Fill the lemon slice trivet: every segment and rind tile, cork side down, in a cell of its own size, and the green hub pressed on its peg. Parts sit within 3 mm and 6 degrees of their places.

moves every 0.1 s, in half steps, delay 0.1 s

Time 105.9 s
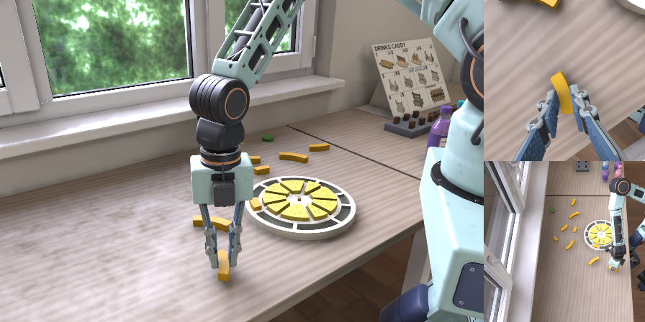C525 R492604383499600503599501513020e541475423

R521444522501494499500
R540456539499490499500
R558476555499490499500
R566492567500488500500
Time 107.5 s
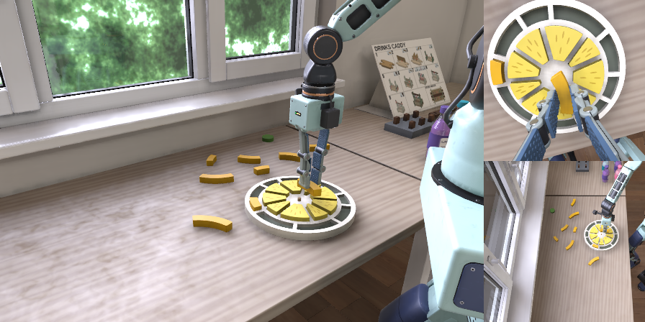C525 R540593436498600503586501551020e605467425

R559500565501488499500
R551502557501492499500
R538510544500494500500
R525518529
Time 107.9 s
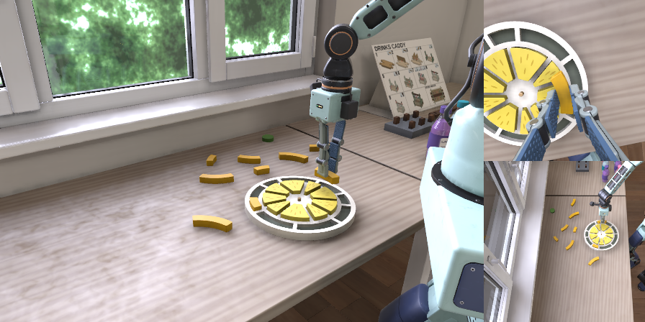C525 R552594449497600502581501558020e615470422

R512524516501498499500
R503522506
R501518501
R503514500
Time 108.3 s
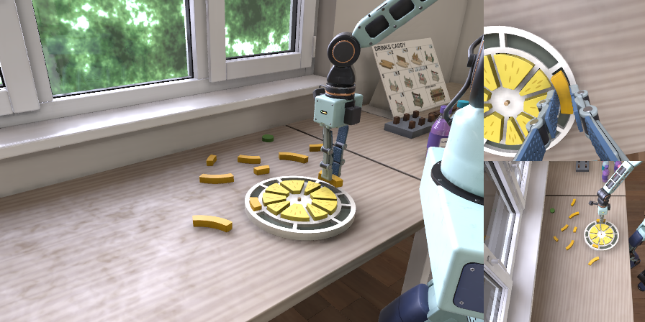C525 R554599452498600503580500559020e617475425

R500512500
R499510499
R500506500
R500502500
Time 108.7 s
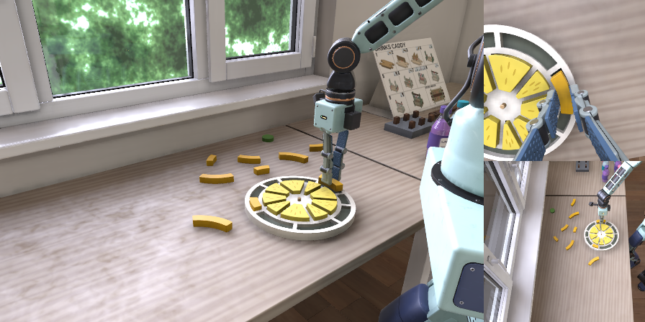C525 R555601452498600503581500559020e617476425

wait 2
R500502500
R497504500
R497504500
R500504500
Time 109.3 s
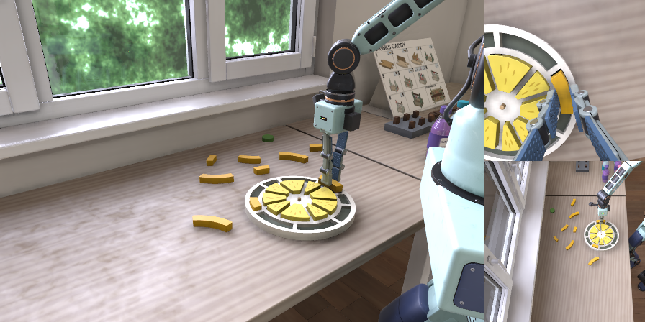C525 R554601452498600503581500559020e616476426

R501504501
R500504500
R500502500
hold
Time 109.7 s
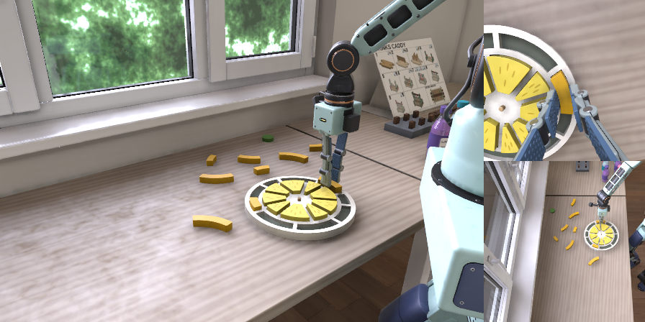C525 R554602453498600503581500559020e616477426

hold
R500500500500500500514
hold
hold
hold
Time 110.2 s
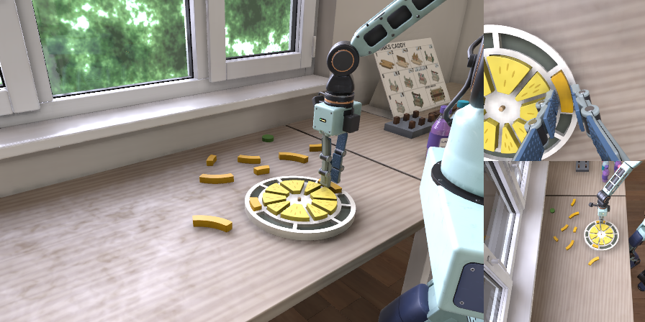C525 R554602453498600503581500559029e616477426

hold
hold
R497482500
R493462501500498500500
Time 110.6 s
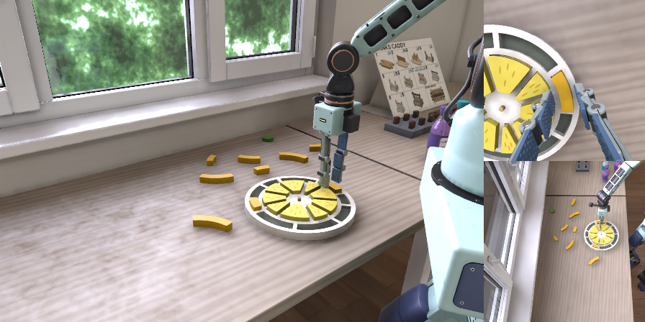C525 R554602452498600503581500559034e616477426

R473456506500492500500
R447462511500484500500
R424478519500476500500
R414492523500470500500
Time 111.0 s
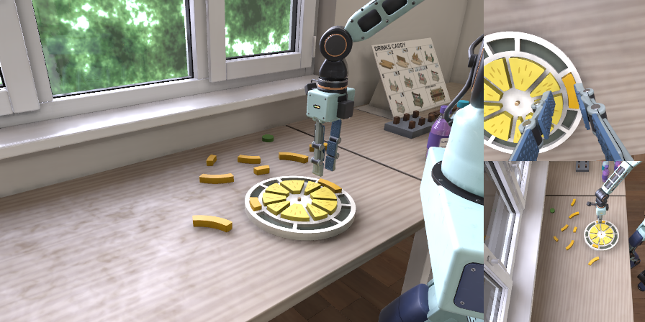C525 R548594454497600503577500564034e614473425

R412502523500466500500
R415504520500464500500
R417504517501462501500
R417504517501462501500
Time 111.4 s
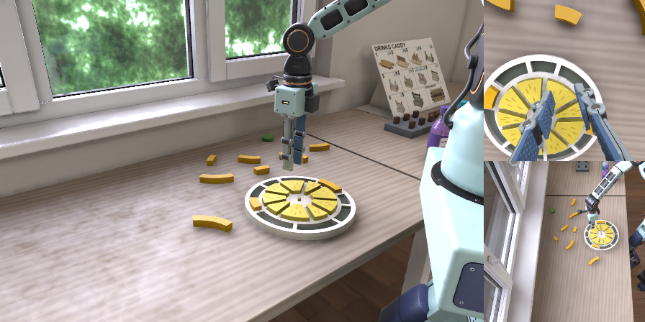C525 R529593459497600501558500581034e601480434

R420506520501464501500
R419504522501464501500
R417502523501464501500
R414502523500464500500
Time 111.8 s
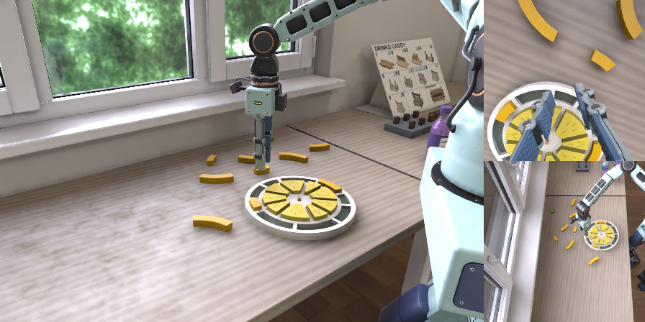C525 R511594463497600500533501595034e587488439

R410504521500466500500
R413506519503470500500
R425516516504476502500e424520495
R443526512501482501500
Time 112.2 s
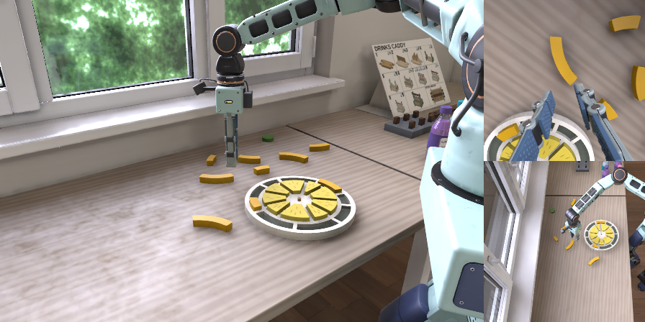C525 R492595467497600499507501600034e570497442

R466532507501490501500
R486534502501496501500
R497530500
R500526500
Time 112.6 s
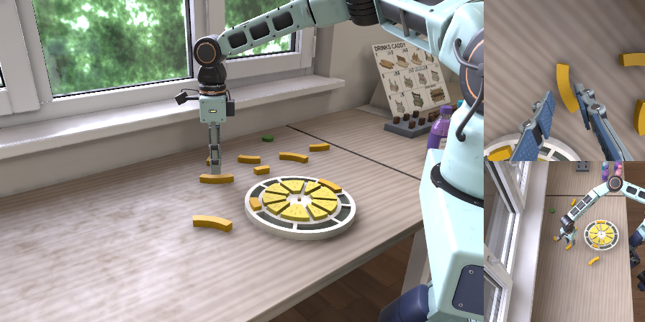C525 R483602469497600499498501600034e560502441

R500520500
R500514500
hold
hold
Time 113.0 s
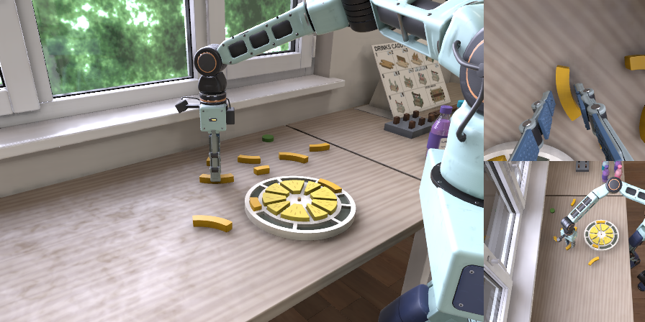C525 R483606469496600499498501600034e560504441

hold
R500500500500500500480
hold
hold
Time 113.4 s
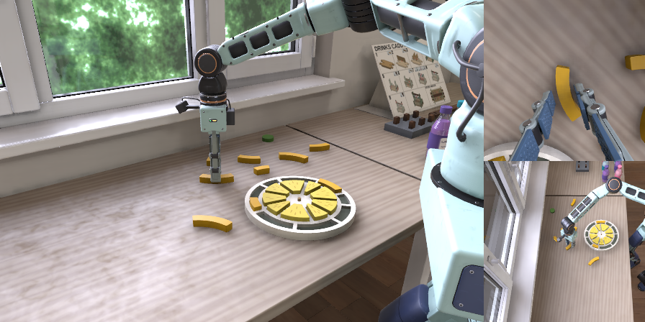C525 R483606469496600499498501600021e560504441

hold
hold
R500500500500500500493
R500500500500500500504
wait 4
R500482500
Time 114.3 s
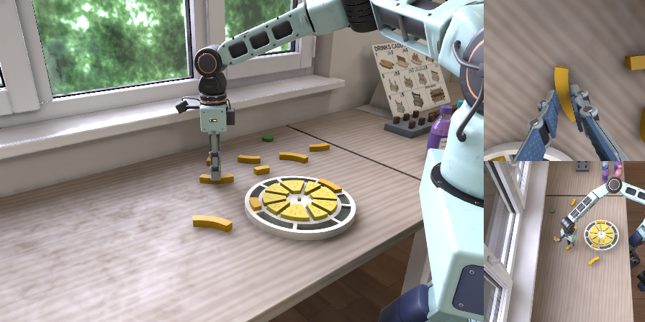C525 R483606469496600499498501600019e560505441

R503464500
R510448493
R520442481500498500500
R537454460500496500500
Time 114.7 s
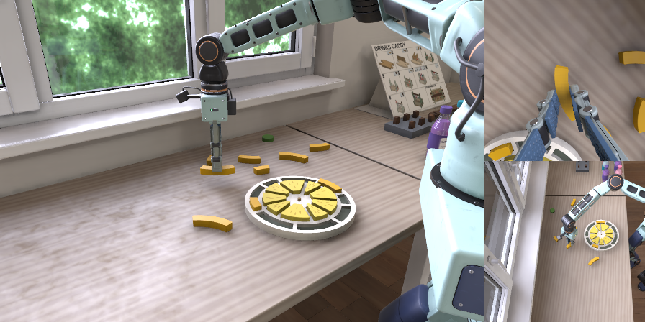C525 R485598468496600500498500600019e562500441

R553476442500496500500
R561490434499494499500
R563496435499494499500
R564500434497494500500
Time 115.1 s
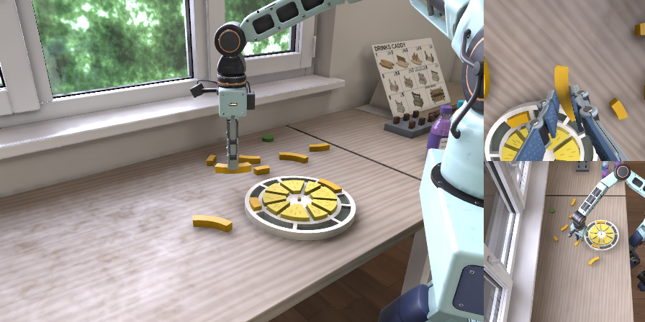C525 R496593455496600501494499600019e574489439

R567502431497492500500
R566500435499492499500
R561500437497494497500
R560500435496494498500
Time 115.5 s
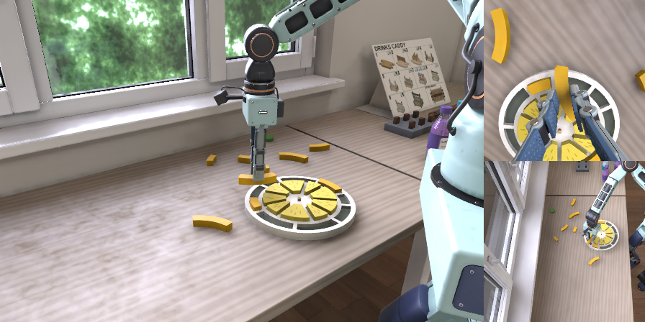C525 R511593441496600501489499599019e586481436

R563500433497492500500
R563500435500492500500
R563500435499494499500
R560500438499496499500
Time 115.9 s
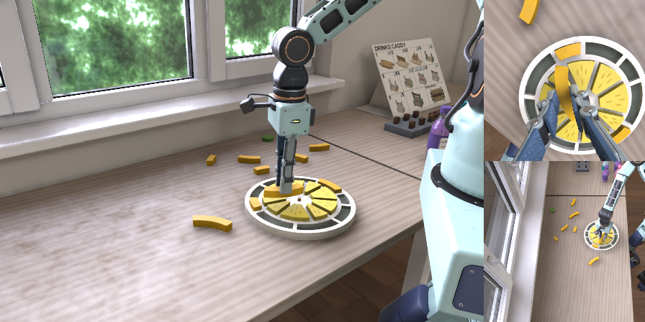C525 R525593427496600500483499599019e595474431

R557502441499496499500
R551508446499496499500
R542512457
R526520472499498499500
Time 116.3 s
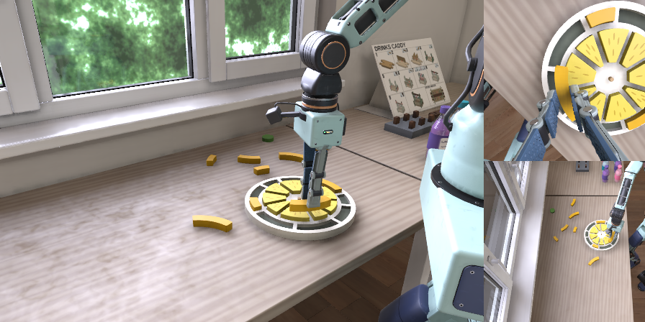C525 R536594414496600500480500598019e602468426

R510524485
R502524493
R500518497
R500512497
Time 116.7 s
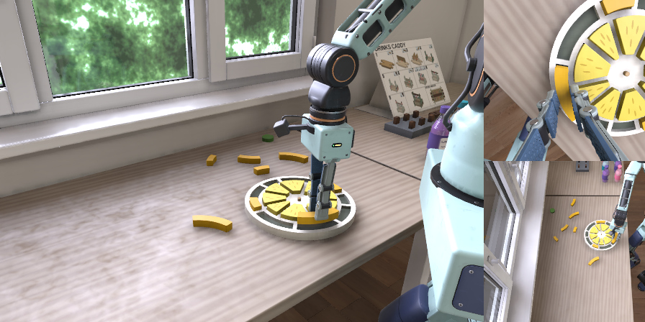C525 R539599411497600499480500598019e602470427

R499510499
R500508500
R501506501
hold
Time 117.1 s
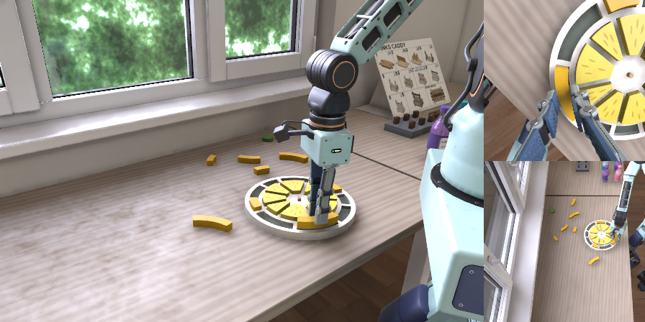C525 R539601411497600499480500598019e601472429

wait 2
R500500500
R500502500
R500504500
R499504501
R500504500
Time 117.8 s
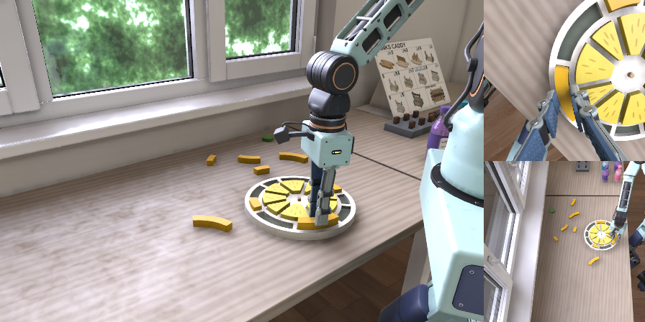C525 R539601411497600499480500598019e600472429

R500504500
hold
hold
hold
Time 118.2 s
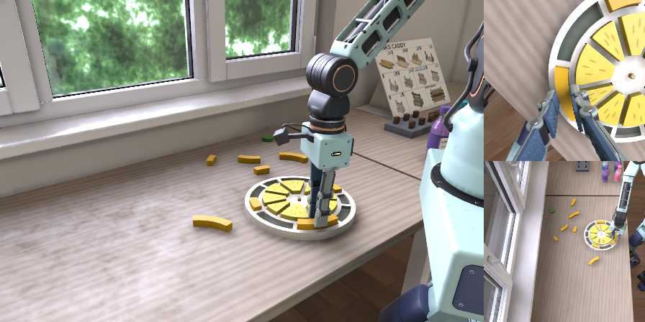C525 R539602411497600499480500598019e600473430

R500500500499500501515
hold
R500500500500500500500
hold
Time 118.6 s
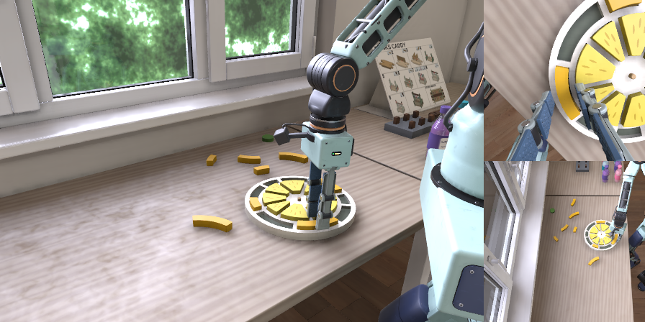C525 R539602411496600498480501598034e601473429

hold
hold
R500482500
R493462501500502500500
R470456503500506500500
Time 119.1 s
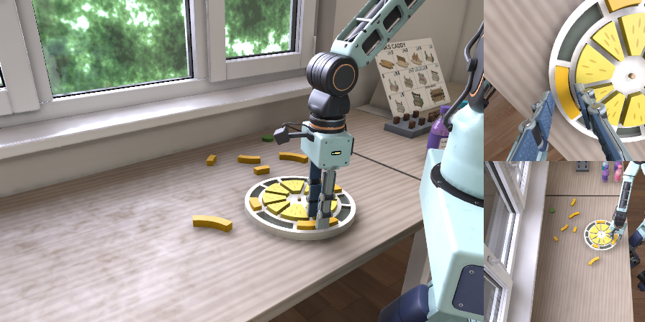C525 R539601411496600499480501598035e601472429

R443464507500512500500
R422480510500518500500
R412496512500522500500
R409506511500526500500
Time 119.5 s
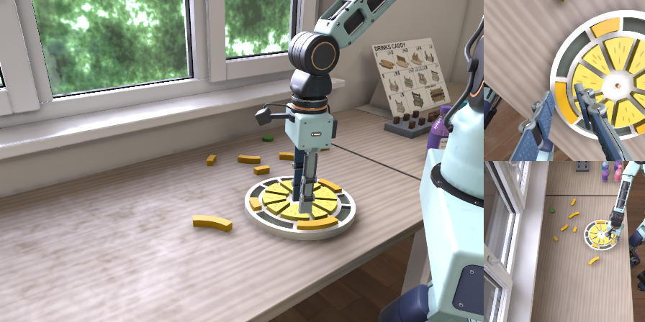C525 R528593413496600499488500599035e594469428

R408508513500528500500
R406506514501528501500
R406504517501528501500
R408502516500526503500
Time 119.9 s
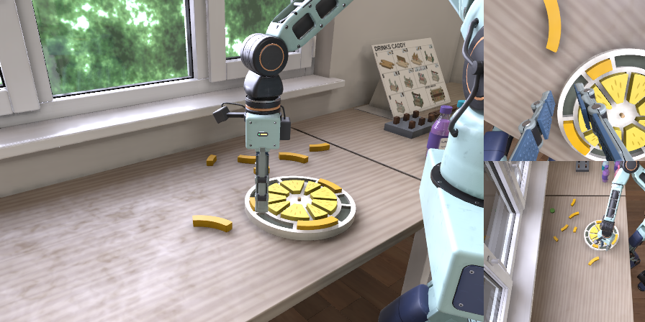C525 R508595415497600500509500600035e577474433

R413506516501522501500
R427516513501518501500
R443526512501512501500
R466534507500508503500
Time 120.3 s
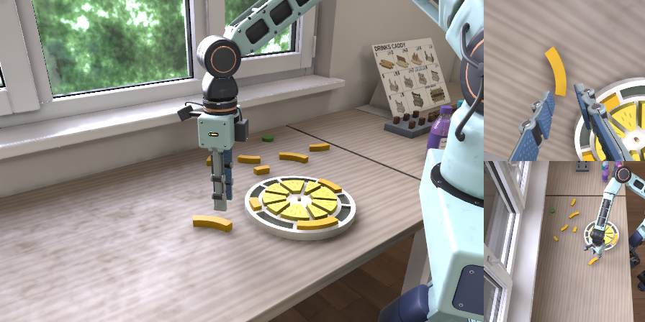C525 R489596418497600501526500597035e561481434

R486534500
R496530498501500501500
R499524499
R500518500
